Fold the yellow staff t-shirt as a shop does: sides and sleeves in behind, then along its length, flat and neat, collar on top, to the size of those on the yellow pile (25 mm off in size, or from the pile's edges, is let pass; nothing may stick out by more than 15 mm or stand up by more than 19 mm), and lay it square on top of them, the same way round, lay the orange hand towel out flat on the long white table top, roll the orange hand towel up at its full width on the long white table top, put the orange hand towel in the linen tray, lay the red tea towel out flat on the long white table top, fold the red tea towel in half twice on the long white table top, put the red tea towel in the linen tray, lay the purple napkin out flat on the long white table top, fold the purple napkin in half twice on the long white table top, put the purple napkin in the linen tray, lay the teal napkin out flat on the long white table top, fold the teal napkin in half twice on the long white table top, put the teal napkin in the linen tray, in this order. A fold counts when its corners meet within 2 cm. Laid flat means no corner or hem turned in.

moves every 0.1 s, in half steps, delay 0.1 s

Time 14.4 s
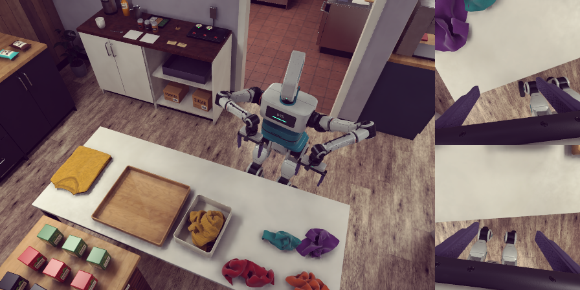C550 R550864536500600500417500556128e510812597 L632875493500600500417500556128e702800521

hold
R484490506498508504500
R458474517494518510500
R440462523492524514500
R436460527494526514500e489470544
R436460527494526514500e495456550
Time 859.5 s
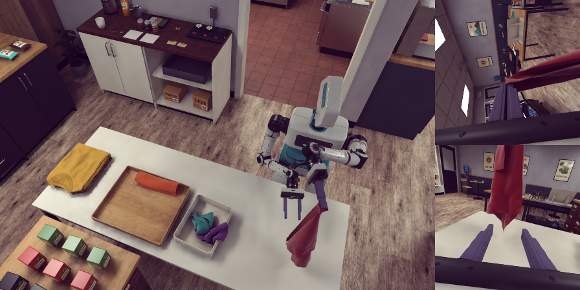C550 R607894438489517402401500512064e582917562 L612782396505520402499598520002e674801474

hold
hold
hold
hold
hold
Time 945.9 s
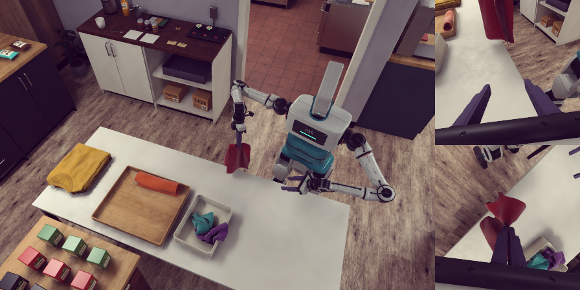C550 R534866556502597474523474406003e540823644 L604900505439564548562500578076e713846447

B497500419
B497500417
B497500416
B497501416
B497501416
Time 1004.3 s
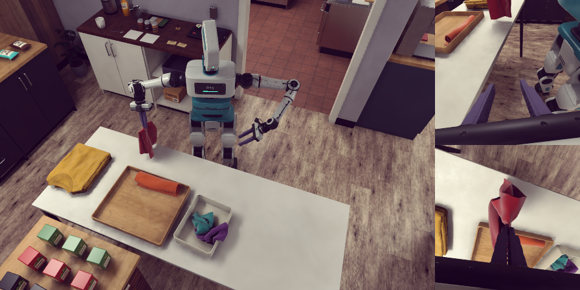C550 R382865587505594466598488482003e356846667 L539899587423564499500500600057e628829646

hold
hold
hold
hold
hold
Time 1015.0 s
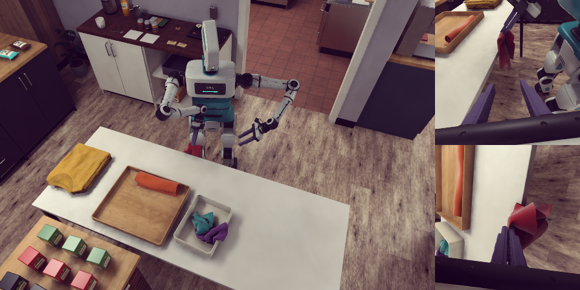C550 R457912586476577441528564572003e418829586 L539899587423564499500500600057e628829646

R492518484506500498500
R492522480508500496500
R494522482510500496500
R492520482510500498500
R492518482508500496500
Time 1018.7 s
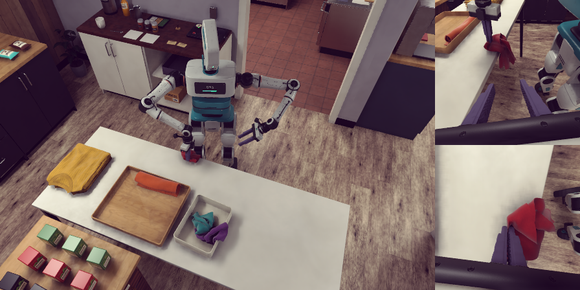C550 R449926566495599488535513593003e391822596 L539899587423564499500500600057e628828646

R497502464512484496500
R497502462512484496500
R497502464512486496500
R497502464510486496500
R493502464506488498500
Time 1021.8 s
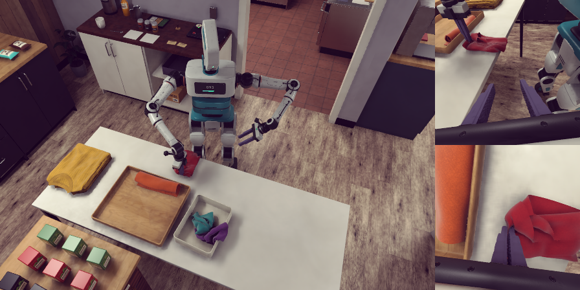C550 R441921537500600500534500594003e397824592 L539899587423564499500500600057e628828646

R508434522502516502500
R510434522500518500500
R508438520498524500500
R506442518496530500500
R508444518496532500500
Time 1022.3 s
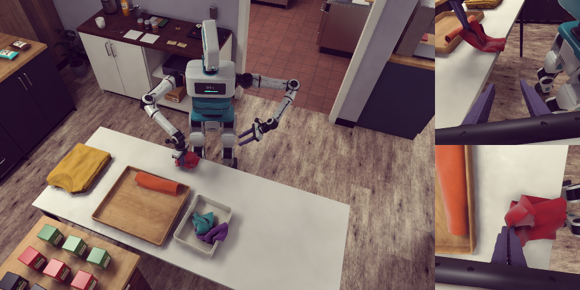C550 R444904543499600499551501586003e393813596 L539899587423564499500500600057e628828646

R508444516496534500500
R508444516496534502500
R506444518496534502500
R506444518494534500500e496460514
R506446518494534500500
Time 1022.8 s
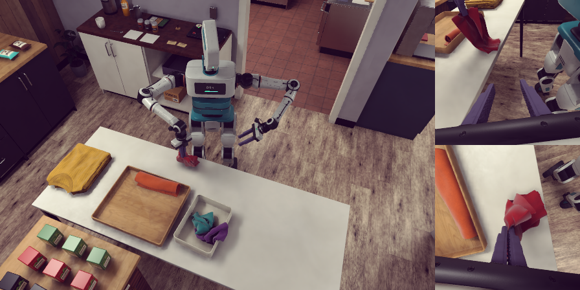C550 R446888548497600494576506565003e390803599 L539899587423564499500500600057e628828646

R504458510494534498500
R502470502492532496500
R500476498492532494500
R498476496492532494500
R498476496492532496500
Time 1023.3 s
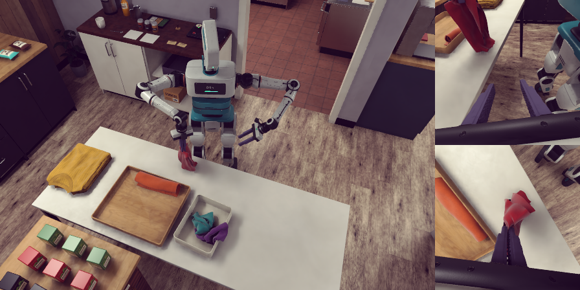C550 R446878549498599488593507537003e388798603 L539899587423564499500500600057e628828646

R500476496490530496500
R498476496490530494500
R498476498490532494500
R498476498490532496500
R498476498492532496500e500478512
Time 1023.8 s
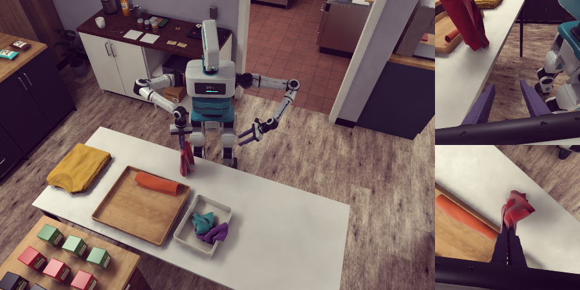C550 R446872548497598479600504507003e387794606 L539899587423564499500500600057e628828646

R498474498492532494500
R498474496490532494500
R496476496490532496500
R496478498490530496500
R496480496490530492500
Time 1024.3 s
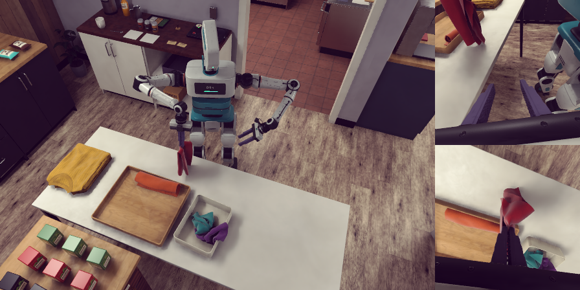C550 R445865548494596471597499477003e387789609 L539899587423564499500500600057e628828646

R494480492488528488500
R494482490486526486500
R496482490486526486500
R496480490486526486500
R494480490486528488500
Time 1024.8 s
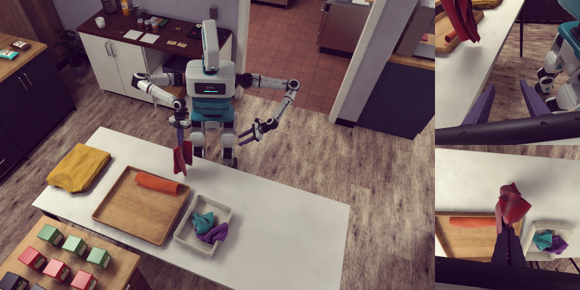C550 R443859546496592461587484454003e383788613 L539899587423564499500500600057e628828646

R494482490486528488500e494490514
R496482488484526486500e494490512
R496482490484526486500
R494480490486526488500
R494480490486526488500
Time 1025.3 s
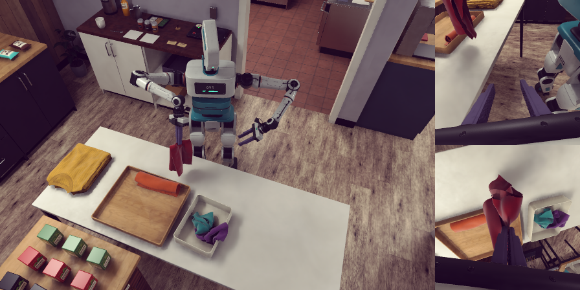C550 R442854543496586449570466437003e381786616 L539899587423564499500500600057e628828646

R494480490486526486500
R494486490486524484500
R496490490484520480500
R496492492484518480500
R496490492484520480500
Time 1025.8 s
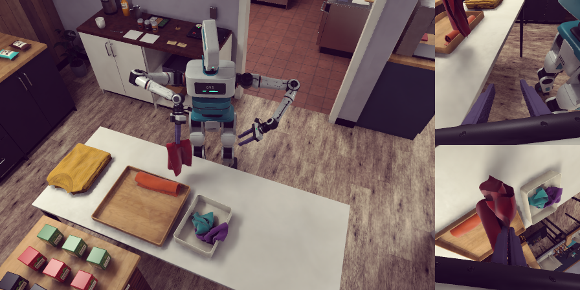C550 R440850540496578438548447430003e378788618 L539899587423564499500500600057e628828646

R496490490484520480500e488506512
R496490490484518480500e486506512
R494490492484518480500e486510508
R494490492484518478500e488512506
R494490490484518478500
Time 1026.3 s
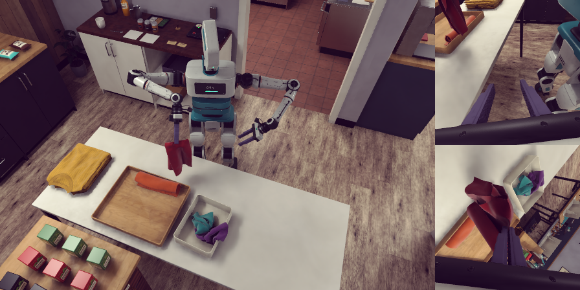C550 R439847538498568427523429433003e375790621 L539899587423564499500500600057e628828646

R496492492484518480500
R496492492486518482500e488538488
R498492494488516484500e482582474
R494494494490512488500e482586476
R494496496494506494500e490546490
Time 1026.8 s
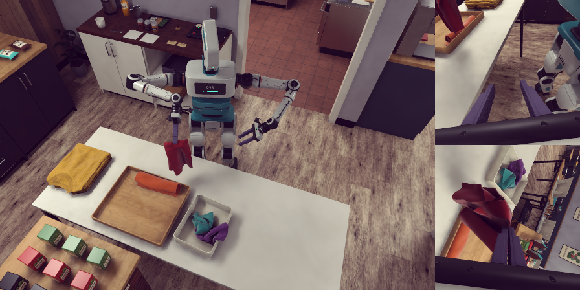C550 R438846536496559419500419441003e371804617 L539899587423564499500500600057e628828646

hold
hold
hold
hold
hold
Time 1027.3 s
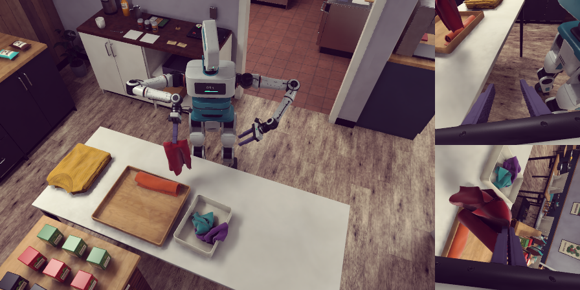C550 R438845535496557418498418443003e370806617 L539899587423564499500500600057e628828646

R500500500
hold
hold
hold
hold
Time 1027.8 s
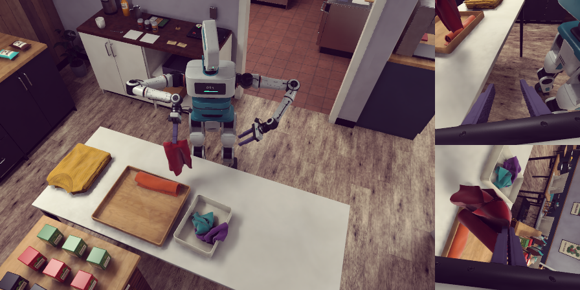C550 R438845535496558418498418443003e370806617 L539899587423564499500500600057e628828646

hold
hold
B500500501
B502500505
B504500513
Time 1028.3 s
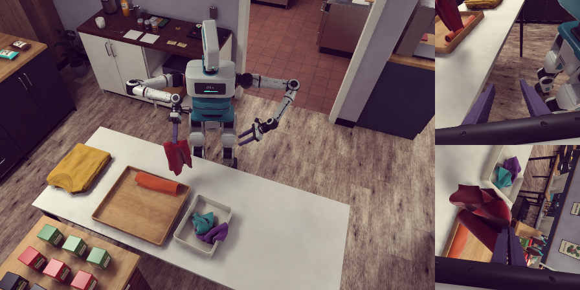C550 R438845535496557418498418443003e371806616 L540899588423564499499500600057e628828646

B507500522
B510500530
R502500498 L502500500 B513501537
R502500498 B515501544
B517501551
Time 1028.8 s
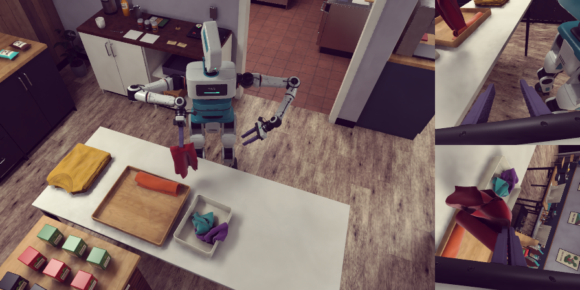C550 R453845525505558418504418443003e379806596 L549899588424564491489501599057e630828658

B518501557
R502500500 B520501563
B522501568
B524501572
B525502575
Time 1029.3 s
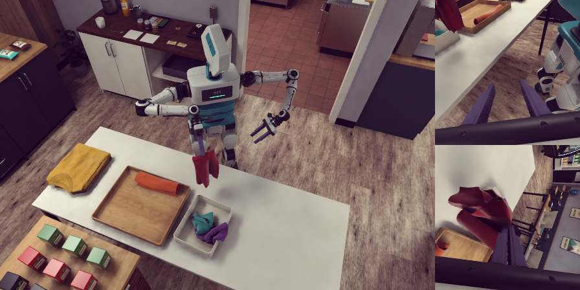C550 R490845509524558422518418445003e402806559 L568899593428564473465501594057e630828681

L500500502 B526502578
B526502580
B526502581
B526502581
B526502581
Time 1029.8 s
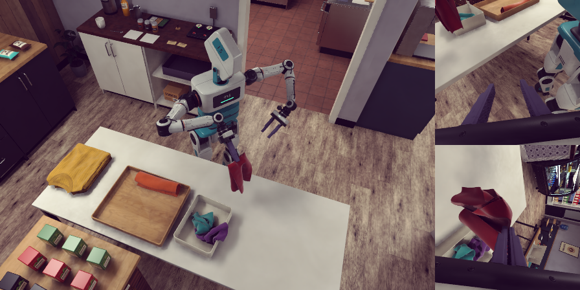C550 R540845502546558433533418453003e442806523 L589899605439564453439500579057e622828708

B526502579
B526502577
B524502574
B523501570
B521501565
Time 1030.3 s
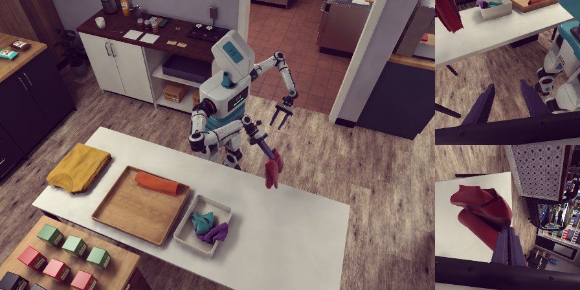C550 R590845510564558449546418465003e489806501 L606899623456564437418500558057e608828731

B519501560
B518501554
L500500500 B516501547
B513501540
R498500498 B510500533
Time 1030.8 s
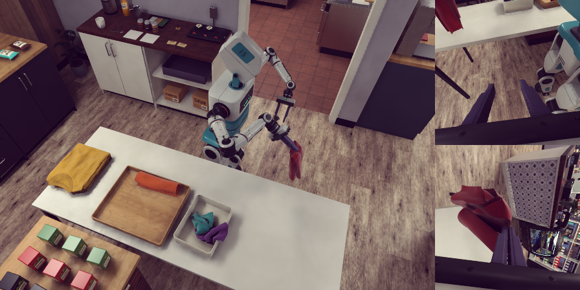C550 R622845524573558464552418475003e523806495 L614899638470564429408500539057e595828743

B508500526
B506500517
R498500498 L500500498 B503500509
B503500503
B507500500
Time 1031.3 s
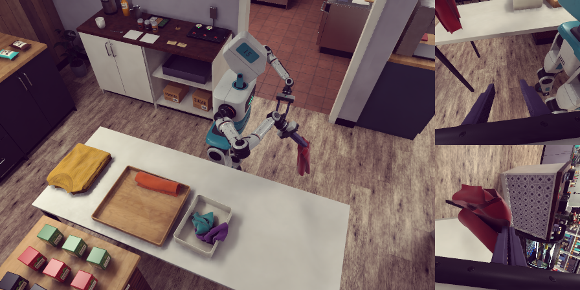C550 R632845530576558469554418479003e533806494 L616899644475564427405500533057e591828746

B514500499
R504502500 B523500500
B531500500
B538500500
B543500501
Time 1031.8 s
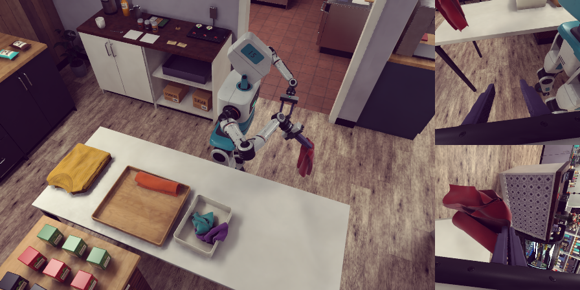C550 R642845526576557469553418479003e545806489 L627899639475564427406501533057e603828741

B549500501
B555500500
B560500500
B563500500
B566500500
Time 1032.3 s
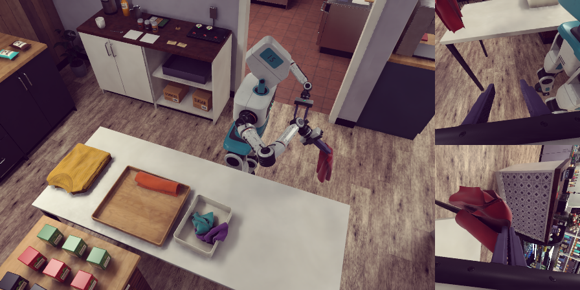C550 R670845515576557469554418479003e574806477 L654899628475564427405500533057e632828730

B568500501
B569500501
B570500500
B570500500
B569500500
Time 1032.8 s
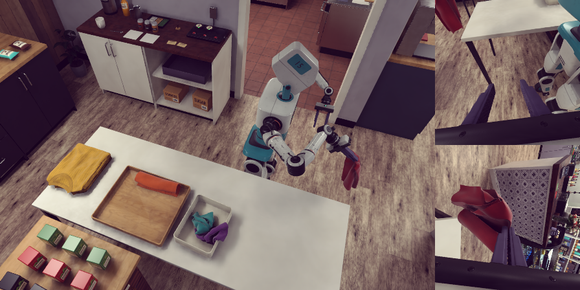C550 R706845501576558469554418479003e610806463 L690899614475564427405500533057e667828715

B566500501
B563500501
B560500500
B555500500
B550500500
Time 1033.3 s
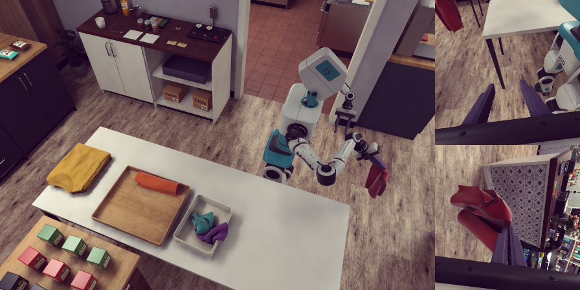C550 R739845488576558469554418479003e642806450 L723899601475564427405500532057e699828702

B544500500
B538500500
B531500500
B524500500
B516500500
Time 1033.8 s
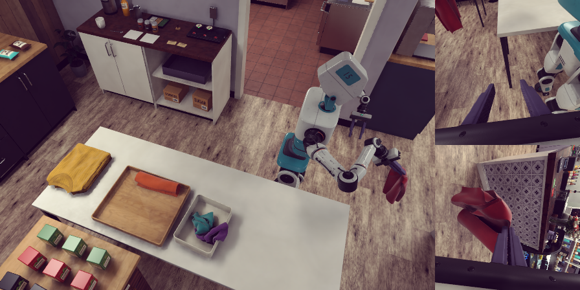C550 R759845480576558470554418479003e660806443 L743899593475564427405500532057e717828695

B508500501
B502500499
B500500494
B500500487
B501500480
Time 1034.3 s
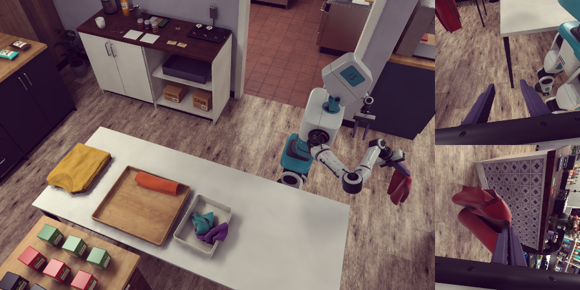C550 R760845477576557469553418479003e660806442 L745899591475564427406500533057e721828693

R500500498 B502500473
L500500498 B503500467
B503500461
B502500454
R498500500 B502500449
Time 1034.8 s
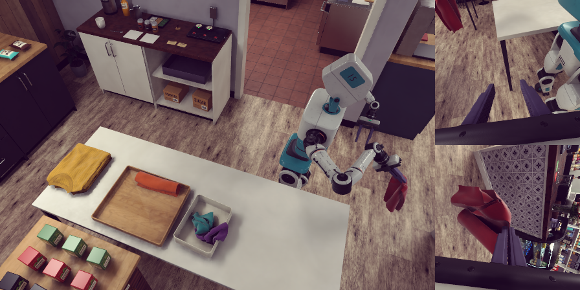C550 R748845464571557460550418472003e642806441 L748899578466564431411500545057e738829682

B503500444
B503500439
R500500498 B503500434
R498500498500502500500 B504499430
B504499427
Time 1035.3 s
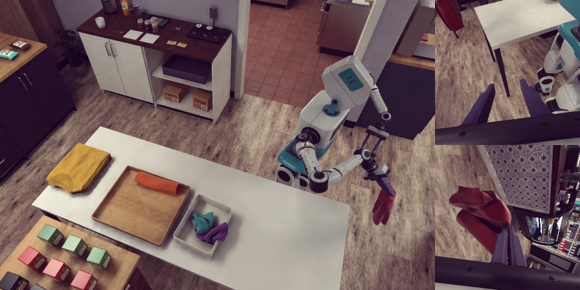C550 R721845443560557444542418461003e612806446 L748899555451564441423500564057e763829657

L500500498 B504500424
B504500421
B504500419
B504500418
B504500417
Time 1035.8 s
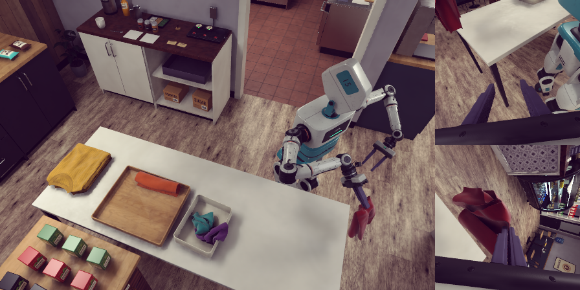C550 R681845427540557429529418450003e577806462 L739899525435564458446500584057e784829618

B504499417
B504499417
B504500418
B504500419
B504500421
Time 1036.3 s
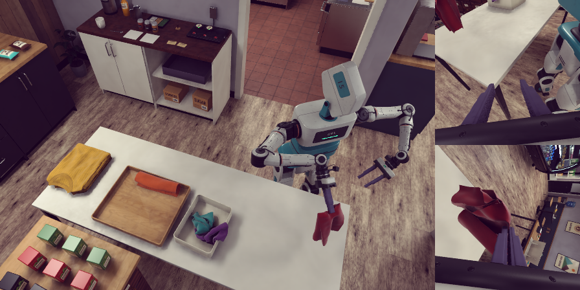C550 R635845423516557420512418444003e548806489 L721899498425564481475500597057e793829572

B504500424
B504500427
B504500431
B503500435
B503499439
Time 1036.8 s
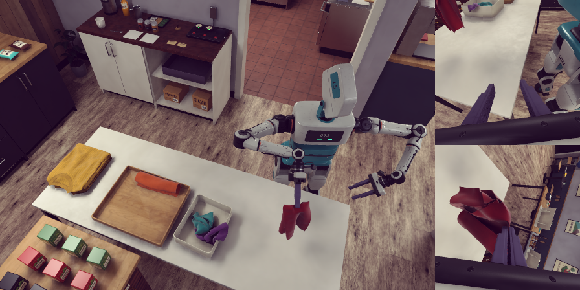C550 R595845432493557418495418443003e530806519 L699899480423564502503500600057e789829532

B503499444
B503500449
R502500500 B502500455
L502500500 B502500461
R502498500 B502500467
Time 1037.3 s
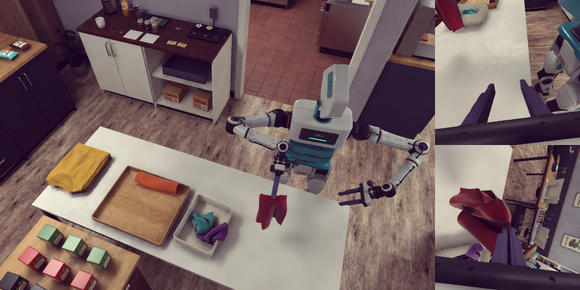C550 R570845445477557422484418445003e523806542 L681899472425564518523500597057e780829506

B501500473
L502500500 B501500480
B501500487
R502500498 B500500494
hold
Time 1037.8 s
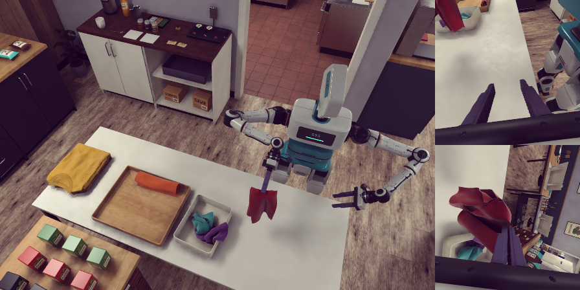C550 R560845452470557424480418446003e522806550 L673898469427564523531500595057e775828497

hold
hold
hold
hold
hold
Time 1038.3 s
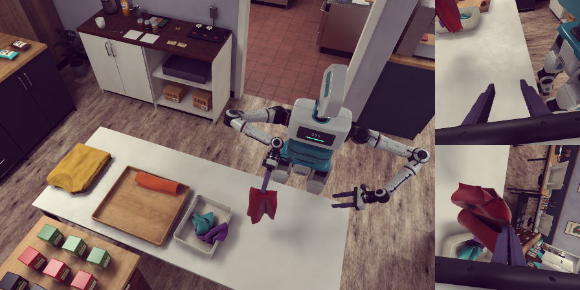C550 R560845451470557424480418446003e522806549 L673899470427564523531500595057e775828498

hold
hold
hold
hold
hold
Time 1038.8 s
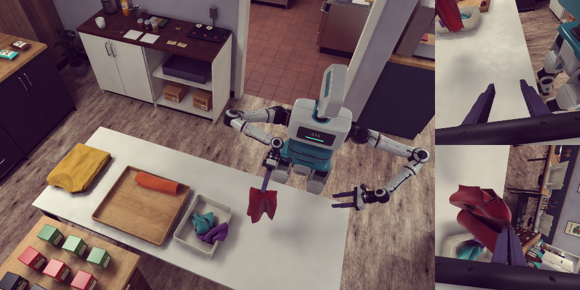C550 R560845452470557424480418446003e522806550 L673899470427564523531500595057e775828498

hold
hold
hold
hold
hold
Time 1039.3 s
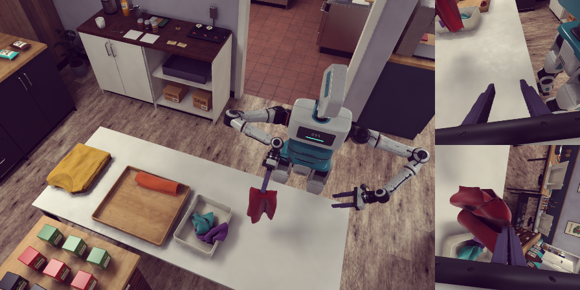C550 R560845452470557424480418446003e522806550 L673899470427564523531500595057e775828498

hold
R500490496498500500500 L476492492500494508500
R498482494496498500500 L450484487502486516500
R498478492496496502500 L442480485502482518500
R498478492494498502500 L442478485502482518500
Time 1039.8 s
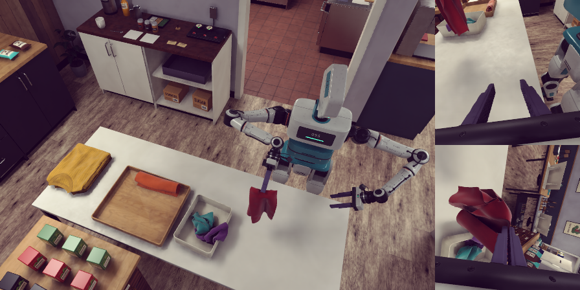C550 R560843451471556423481417447003e522805550 L666896468421558519524501597057e774830496

R500478494494498500500 L442478483502484518500
R500478494494498500500 L442478483502484518500
R498478492494498502500 L442478483502484518500
R498478492496496502500 L442478483502482518500
R498478492496496502500 L444478481502482518500
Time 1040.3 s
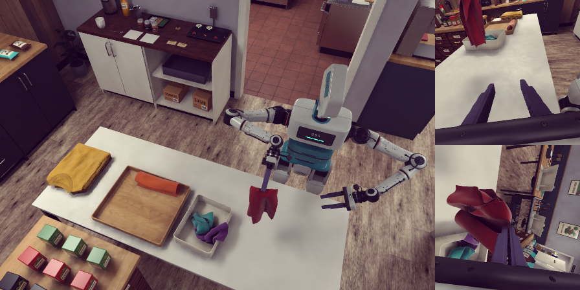C550 R560837449472552419483414451003e521805551 L650891463410543507508502600057e771836491

R498478492494498500500 L446480481502484518500
R498480492494498500500 L444482483500484518500
R496480492 L442482485498484518500
R496482492496498502500 L442482487496486516500e474552488
R498484492 L442482487496486516500
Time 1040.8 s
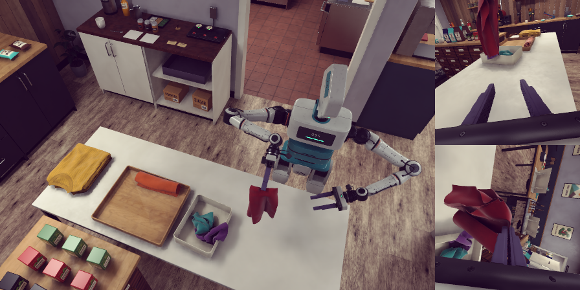C550 R559831446473549417485413454003e521804552 L634886459404528493493501600057e765847486

R496482492496498500500e502492504 L442482487498484516500
R496480492496498500500 L442482485498484516500
R496482494496498502500 L442482487496486516500
R498482492496498502500 L444482487496486516500
R498482490496498500500 L444482485498484516500
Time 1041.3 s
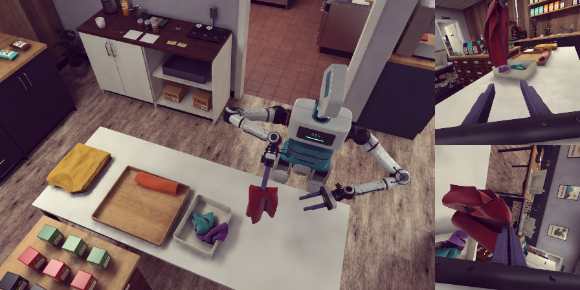C550 R558826444474545415487411456003e521803553 L617881455403512479480502598057e754861483

R498482492496498500500 L448484487498486516500
R498488496 L468490495498492510500
L490496498
hold
hold
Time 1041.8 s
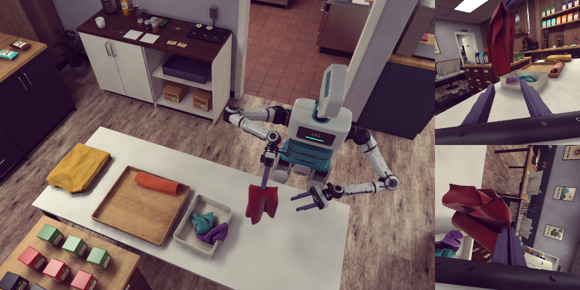C550 R557823443475544414488410458003e521803553 L608878453404503472472500596057e746868482

hold
hold
hold
hold
hold
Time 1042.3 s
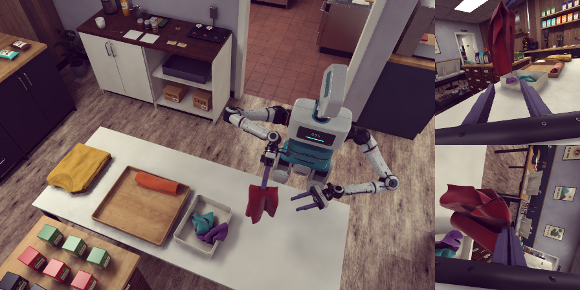C550 R557823443475544414488410458003e521803553 L608878453404503472472500596057e747868482

hold
hold
hold
hold
hold
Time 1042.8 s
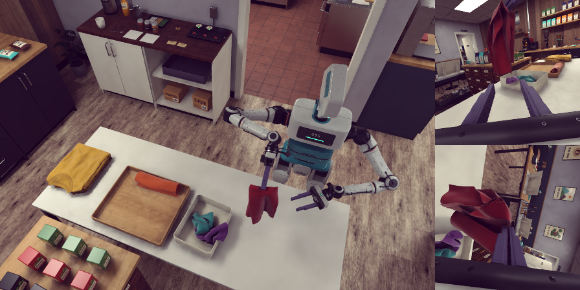C550 R557823443475544414488410458003e521803553 L608878453404503472472500596057e747868482

hold
hold
hold
hold
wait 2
R500500498500490500500 L494498496500506500503
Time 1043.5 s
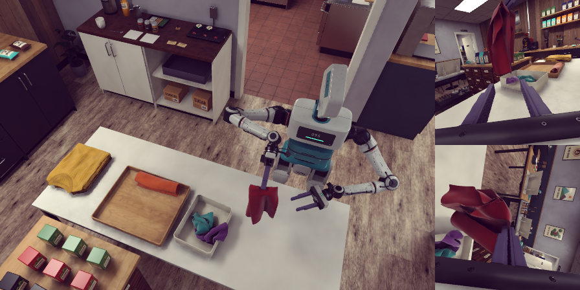C550 R557823443475544414488410458003e521803553 L608878453404503472472500596057e747868482

R500500498500478500500 L488498494500512500496
R498500498500474500500 L484498492500516500500
R500500498498474500500 L484498492500516500494
R502500498498474500500 L486500492500516500500
R500500498500474500500 L486498492500516502500
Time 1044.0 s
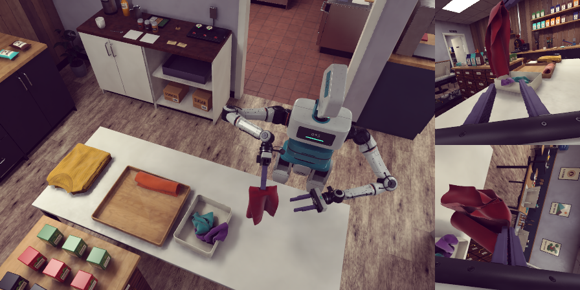C550 R558823442493544410497410457003e518808562 L605878452401503484484500599051e743870481

R500500500500474500500 L486500492500516502500
R500500500500474500500e494506528 L486500492500516500496
R500500500500474500500 L486498492500516500500
R500498500500474500500 L488498492500516500500
R500500500500474500500 L486500492500514500500
